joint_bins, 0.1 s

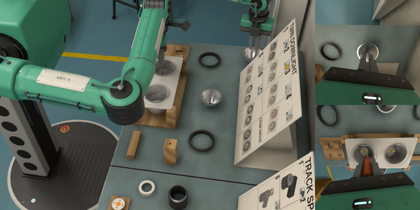R joints 89 10 -84 101 -91 95 -99, 491 69 947, 2 1 -100, 16 -99 0, 25. L joints 84 20 -79 42 -100 91 -78, 806 252 881, 0 0 -100, 98 -17 0, 9. Torso joints 568. Base. Camera 738 -957 1868, -18 65 -74, 98 19 -6

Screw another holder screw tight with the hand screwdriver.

128 128 128 128 128 128 128 0 128 128 128 128 128 128 128 23 128 128 128 128
